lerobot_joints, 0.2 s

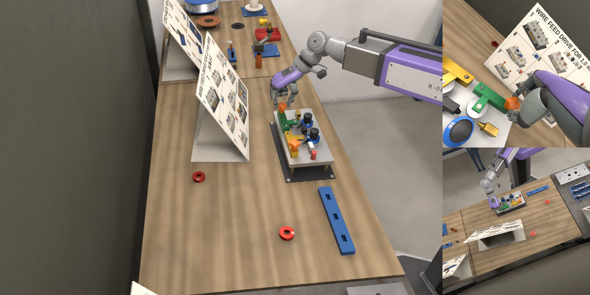R joints 59 86 85 31 -65 -60, 449 -486 121, 0 0 -100, 99 -13 0, 10, tips 11 25 122, 18 66 123, 7 35 80, -8 31 74, -17 32 64. Torso joints 708. Base. Camera 822 462 834, -12 -74 -67, -98 21 -5
{"j1.pos": 59.4, "j2.pos": 86.4, "j3.pos": 84.7, "j4.pos": 31.2, "j5.pos": -65.0, "j6.pos": -60.0, "grip.pos": 11, "thumb_x.pos": 11.5, "thumb_y.pos": 25.4, "thumb_z.pos": 122.5, "index_x.pos": 17.6, "index_y.pos": 66.0, "index_z.pos": 122.7, "middle_x.pos": 6.7, "middle_y.pos": 35.0, "middle_z.pos": 80.1, "ring_x.pos": -8.4, "ring_y.pos": 30.8, "ring_z.pos": 74.2, "little_x.pos": -17.5, "little_y.pos": 31.9, "little_z.pos": 64.1, "t1.pos": 707.7, "forward.pos": 0.0, "left.pos": 0.0, "turn_left.pos": 0.0}

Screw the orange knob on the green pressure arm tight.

{"j1.pos": 59.4, "j2.pos": 86.4, "j3.pos": 84.6, "j4.pos": 31.2, "j5.pos": -65.0, "j6.pos": -59.9, "grip.pos": 0, "thumb_x.pos": 14.5, "thumb_y.pos": 24.4, "thumb_z.pos": 121.5, "index_x.pos": 14.6, "index_y.pos": 67.0, "index_z.pos": 122.7, "middle_x.pos": 6.7, "middle_y.pos": 34.9, "middle_z.pos": 80.1, "ring_x.pos": -8.4, "ring_y.pos": 30.9, "ring_z.pos": 74.2, "little_x.pos": -17.4, "little_y.pos": 31.9, "little_z.pos": 64.3, "t1.pos": 707.8, "forward.pos": 0.0, "left.pos": -0.2, "turn_left.pos": 0.0}
